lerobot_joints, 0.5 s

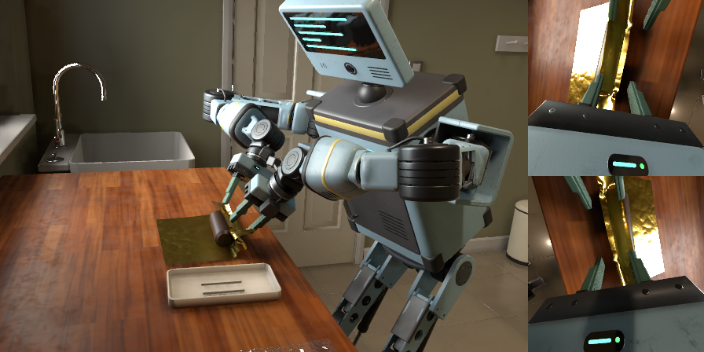R joints 125 48 -99 143 -130 73 22, 439 -116 57, 60 27 -76, 80 -23 55, 44. L joints 130 32 -105 123 -117 45 -9, 473 -12 53, 37 -55 -75, -79 23 -57, 44. Torso joints 390. Camera 1014 936 495, -51 -81 -29, -85 52 4
{"right_j1.pos": 125.4, "right_j2.pos": 47.8, "right_j3.pos": -99.1, "right_j4.pos": 143.1, "right_j5.pos": -130.5, "right_j6.pos": 72.9, "right_j7.pos": 22.0, "right_grip.pos": 40, "left_j1.pos": 129.9, "left_j2.pos": 31.7, "left_j3.pos": -105.0, "left_j4.pos": 122.6, "left_j5.pos": -117.2, "left_j6.pos": 45.0, "left_j7.pos": -9.1, "left_grip.pos": 40, "t1.pos": 389.6}

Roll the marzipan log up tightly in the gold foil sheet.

{"right_j1.pos": 123.9, "right_j2.pos": 47.4, "right_j3.pos": -100.1, "right_j4.pos": 142.7, "right_j5.pos": -133.6, "right_j6.pos": 73.1, "right_j7.pos": 22.2, "right_grip.pos": 34, "left_j1.pos": 128.3, "left_j2.pos": 31.6, "left_j3.pos": -105.3, "left_j4.pos": 122.5, "left_j5.pos": -120.3, "left_j6.pos": 44.9, "left_j7.pos": -8.1, "left_grip.pos": 35, "t1.pos": 389.6}
